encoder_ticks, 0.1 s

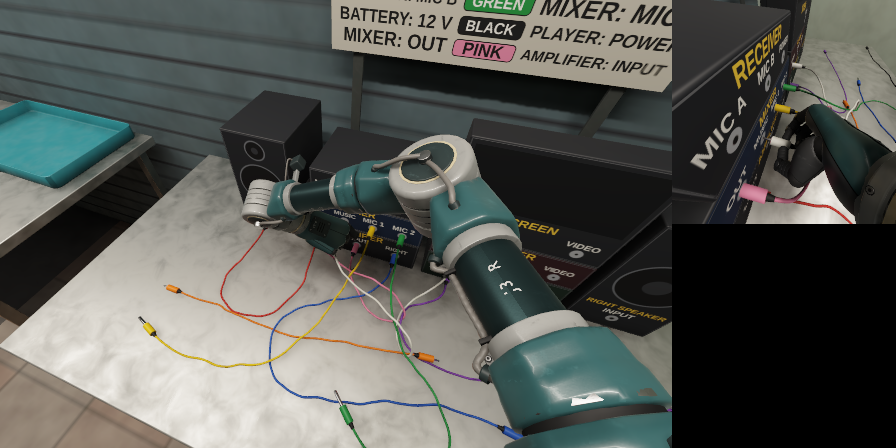R joints 88 -1 -120 66 -103 103 17, 595 -38 102, 47 -24 -85, -46 -89 0, 1, tips 17 35 106, 19 57 108, 6 45 63, -10 43 55, -22 42 51. Torso joints 711. Base. Camera 134 -5 651, 67 -3 -74, -5 -100 0
3049,2035,681,2801,876,3217,2237,1,17,35,106,19,57,108,6,45,63,-10,43,55,-22,42,51,711,0,0,2048

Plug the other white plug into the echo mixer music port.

3050,2036,683,2812,879,3222,2248,0,19,43,102,20,49,103,6,45,63,-10,44,55,-21,41,51,711,0,0,2048
